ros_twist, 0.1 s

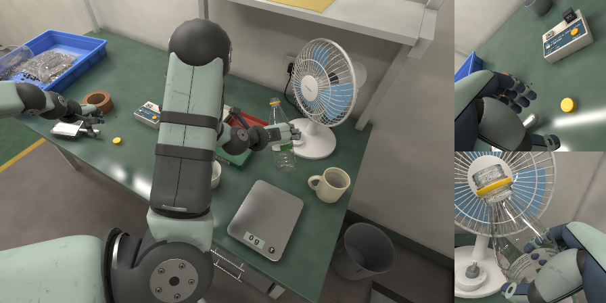R 402 -538 955, 50 -43 -75, -24 -90 36, 46, tips 15 10 104, 17 68 105, 4 69 105, -10 71 102. L 611 13 901, 0 0 -100, -97 25 0, 50, tips 13 -8 104, 18 -71 105, 3 -71 105, -11 -71 102. Camera -41 -259 1485, 61 -16 -78, -24 -97 1

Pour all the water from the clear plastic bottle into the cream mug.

right_twist: {linear: {x: 0.201, y: 0.033, z: -0.024}, angular: {x: 0.14, y: -0.61, z: 0.17}}
right_gripper: {position: 0.031}
right_thumb: {thumb_x: 0.000, thumb_y: 0.000, thumb_z: 0.000}
right_index: {index_x: 0.000, index_y: 0.000, index_z: 0.000}
right_middle: {middle_x: 0.000, middle_y: 0.000, middle_z: 0.000}
right_ring: {ring_x: 0.000, ring_y: 0.000, ring_z: 0.000}
left_twist: {linear: {x: 0.000, y: 0.000, z: 0.000}, angular: {x: 0.00, y: 0.00, z: 0.00}}
left_gripper: {position: 0.050}
left_thumb: {thumb_x: 0.000, thumb_y: 0.000, thumb_z: 0.000}
left_index: {index_x: 0.000, index_y: 0.000, index_z: 0.000}
left_middle: {middle_x: 0.000, middle_y: 0.000, middle_z: 0.000}
left_ring: {ring_x: 0.000, ring_y: 0.000, ring_z: 0.000}
